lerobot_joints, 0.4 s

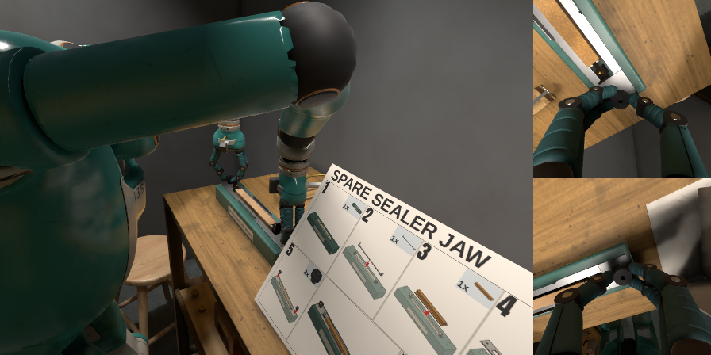R joints 108 39 -108 97 105 -59 171, 437 -62 78, 0 0 -100, -15 -99 0, 19, tips 0 -19 145, 12 17 146, -12 16 147. L joints 68 72 -67 120 -97 82 -144, 378 247 79, 0 0 -100, -89 46 0, 17, tips 0 17 145, 12 -15 146, -12 -19 147. Torso joints 487. Base. Camera 185 -606 486, 31 85 -42, 95 -32 5
{"right_j1.pos": 108.1, "right_j2.pos": 39.1, "right_j3.pos": -108.1, "right_j4.pos": 97.2, "right_j5.pos": 104.8, "right_j6.pos": -58.9, "right_j7.pos": 170.6, "right_grip.pos": 15, "right_thumb_x.pos": 0.0, "right_thumb_y.pos": -19.1, "right_thumb_z.pos": 145.2, "right_index_x.pos": 11.5, "right_index_y.pos": 17.0, "right_index_z.pos": 146.3, "right_middle_x.pos": -11.5, "right_middle_y.pos": 16.1, "right_middle_z.pos": 146.6, "left_j1.pos": 68.5, "left_j2.pos": 72.2, "left_j3.pos": -67.4, "left_j4.pos": 120.3, "left_j5.pos": -96.5, "left_j6.pos": 81.9, "left_j7.pos": -144.4, "left_grip.pos": 13, "left_thumb_x.pos": 0.0, "left_thumb_y.pos": 16.8, "left_thumb_z.pos": 145.2, "left_index_x.pos": 11.5, "left_index_y.pos": -15.0, "left_index_z.pos": 146.2, "left_middle_x.pos": -11.5, "left_middle_y.pos": -18.6, "left_middle_z.pos": 147.0, "t1.pos": 487.0, "forward.pos": 0.0, "left.pos": 0.0, "turn_left.pos": 0.0}

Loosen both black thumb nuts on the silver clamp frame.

{"right_j1.pos": 105.4, "right_j2.pos": 40.0, "right_j3.pos": -104.5, "right_j4.pos": 97.5, "right_j5.pos": 102.0, "right_j6.pos": -61.9, "right_j7.pos": 135.5, "right_grip.pos": 0, "right_thumb_x.pos": 0.0, "right_thumb_y.pos": 8.2, "right_thumb_z.pos": 131.3, "right_index_x.pos": 11.5, "right_index_y.pos": -2.4, "right_index_z.pos": 137.5, "right_middle_x.pos": -11.5, "right_middle_y.pos": -3.2, "right_middle_z.pos": 137.5, "left_j1.pos": 68.4, "left_j2.pos": 72.0, "left_j3.pos": -67.2, "left_j4.pos": 120.1, "left_j5.pos": -96.5, "left_j6.pos": 82.1, "left_j7.pos": -106.9, "left_grip.pos": 0, "left_thumb_x.pos": 0.0, "left_thumb_y.pos": -18.4, "left_thumb_z.pos": 123.6, "left_index_x.pos": 11.5, "left_index_y.pos": 11.4, "left_index_z.pos": 132.8, "left_middle_x.pos": -11.5, "left_middle_y.pos": 10.8, "left_middle_z.pos": 132.6, "t1.pos": 487.1, "forward.pos": 0.0, "left.pos": 0.0, "turn_left.pos": 0.0}
